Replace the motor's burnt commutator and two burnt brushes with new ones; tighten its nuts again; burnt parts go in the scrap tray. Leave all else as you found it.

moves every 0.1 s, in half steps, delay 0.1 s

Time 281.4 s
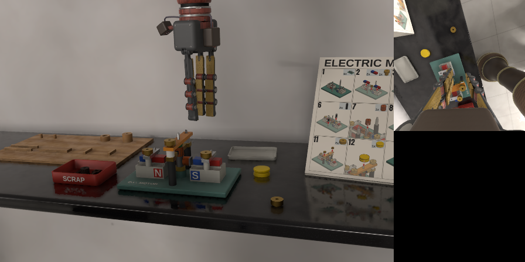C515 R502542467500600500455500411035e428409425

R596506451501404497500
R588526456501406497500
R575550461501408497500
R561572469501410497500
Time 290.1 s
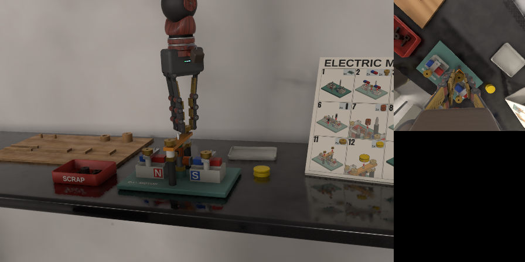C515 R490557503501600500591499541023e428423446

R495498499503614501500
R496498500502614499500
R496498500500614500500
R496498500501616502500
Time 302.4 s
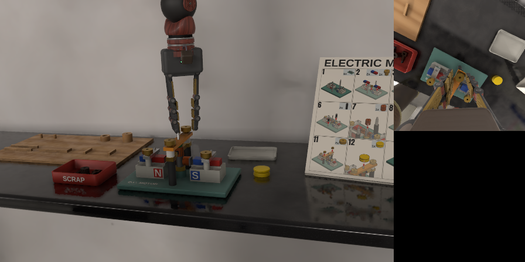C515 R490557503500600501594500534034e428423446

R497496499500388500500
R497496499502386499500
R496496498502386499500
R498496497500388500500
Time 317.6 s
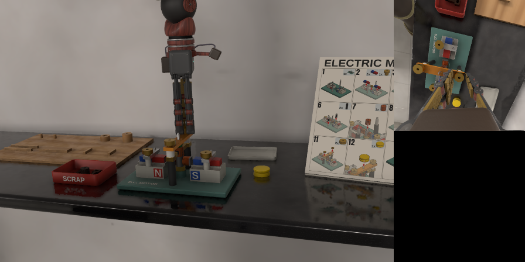C515 R490558503501600500503500600033e428424446

R496496498500502500467
hold
R498496497500500500500
hold
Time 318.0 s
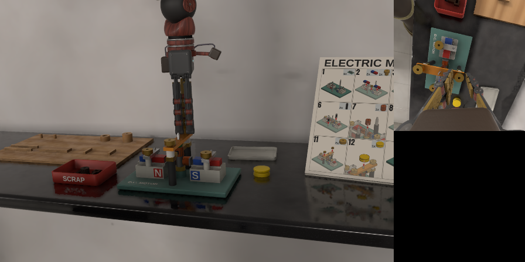C515 R490558503501600500503500600033e428423446

hold
hold
hold
hold
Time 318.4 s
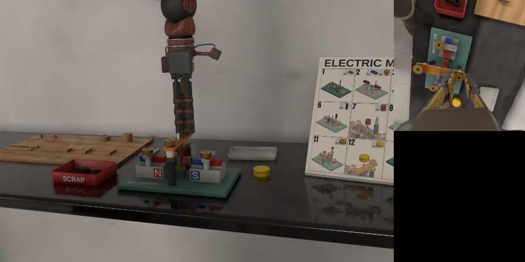C515 R490558503500600500503500600024e428423446

hold
hold
R497496499500508500500
R497496499500546500500
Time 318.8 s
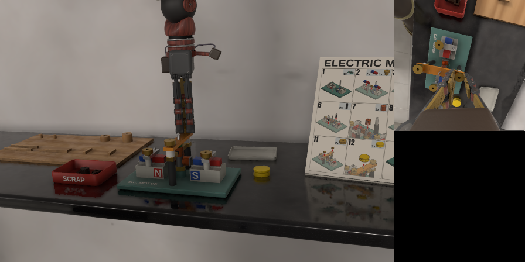C515 R490558503501600500504500600023e428423446

R496496498500588500500
R496496498500608500500
R498496497500612500500
R496496498501614502500
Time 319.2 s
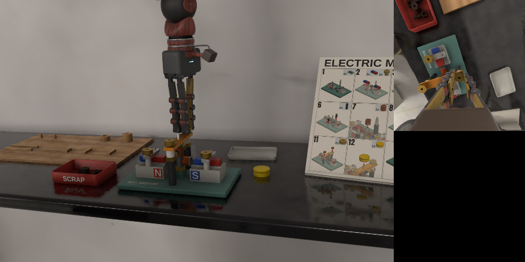C515 R490558503501600500562499579023e428423446

R496496498501614502500
R496496498500614500500
R496496498500614500500
R496496498500614500500
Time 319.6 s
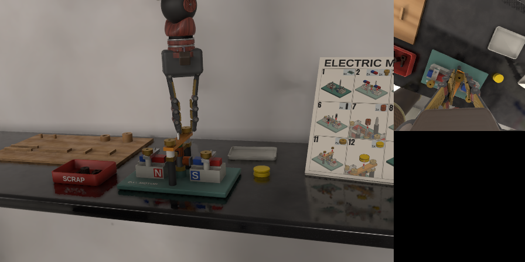C515 R490558503501600501600499507023e428423446

R496496498502614499500
R496496498502614499500
R496496498500612500500
R496496498501594502500
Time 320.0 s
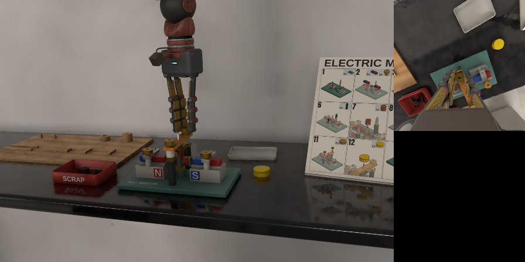C515 R490558503501600501573500431023e428423446

R496496498501576502500
R496496498500566500500
R496496498502564499500
R495496499502564499500
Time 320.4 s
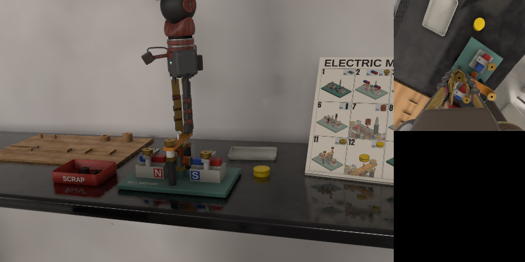C515 R490558503501600500525500403023e428423446

R495496499503564501500
R496496498501564502500
R496496498501562502500
R495496499502548499500
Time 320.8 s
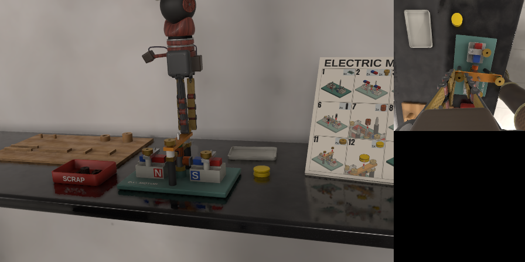C515 R490558502501600500480500402023e428423446

R496496500502532499500
R496496500501524502500
R497496499501522502500
R497496499503522501500
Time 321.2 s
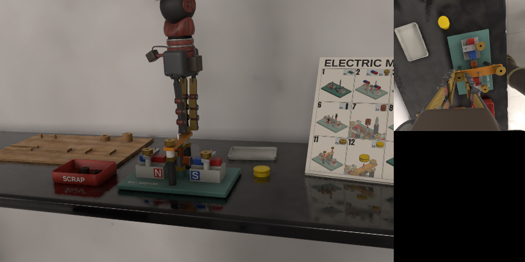C515 R490558502501600500457501410023e428423446

R496496500502522499500
R496496500500522500500
R496496500500522500500
R496496500503522501500
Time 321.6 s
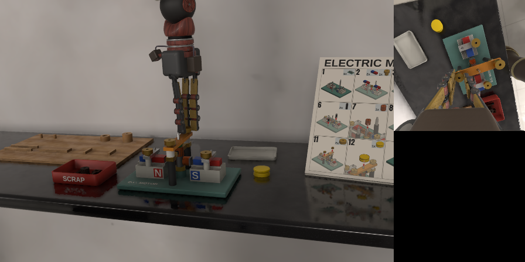C515 R490558502502600500444501417023e428423446

R497496499503522501500
R497496499500522500500
R496496500500522500500
R496496500502522499500
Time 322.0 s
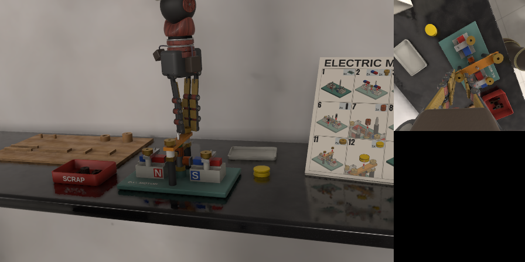C515 R490558502501600500431501427023e428423446

R496496500503522501500
R497496499503522501500
R497496499500522500500
R497496499500522500500
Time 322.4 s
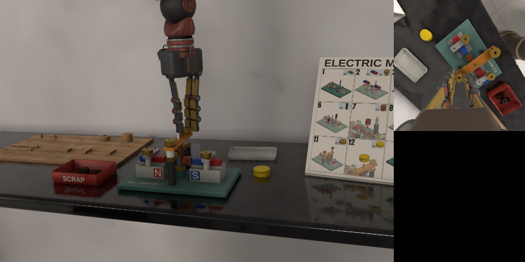C515 R490558502501600500421501439023e428423446

R496496500502522499500
R497496499503522501500
R497496499500522500500
R497496499500522500500
